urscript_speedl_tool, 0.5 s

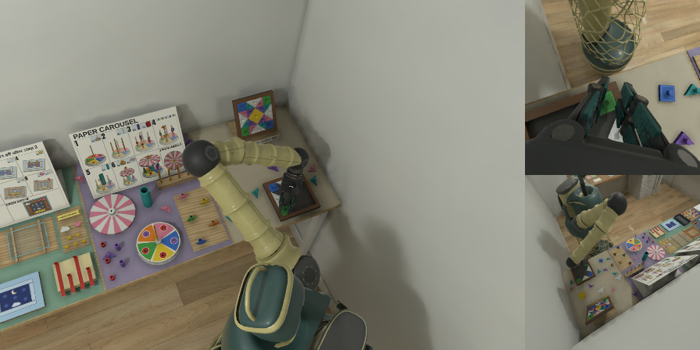R 249 1585 805, -10 87 -49, -98 0 20, 23. Base. Camera 2452, 8 85 51, 100 -10 0

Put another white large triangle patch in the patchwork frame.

speedl(in_tool([-0.025, 0.174, -0.065, 0.04, -0.01, -0.07]), a=5)
rq_move(200)
set_base([0.000, 0.000, 0.000])
